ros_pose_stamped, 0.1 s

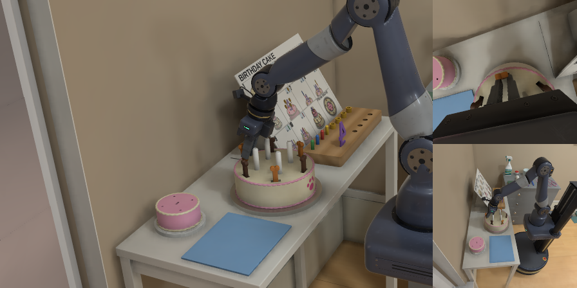R 532 14 949, 35 0 -94, -1 -100 -1, 13. Base. Camera -323 1450 1740, 50 -76 -41, -85 -51 -11
pose: {position: {x: 0.5316, y: 0.0139, z: 0.9487}, orientation: {x: -0.984, y: 0.004, z: -0.180, w: 0.002}}
gripper: {position: 0.0127}
base: {forward: 0.0000, left: 0.0000, turn_left: 0.000}

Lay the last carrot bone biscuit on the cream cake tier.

pose: {position: {x: 0.5284, y: 0.0145, z: 0.9431}, orientation: {x: -0.976, y: 0.003, z: -0.219, w: 0.002}}
gripper: {position: 0.0116}
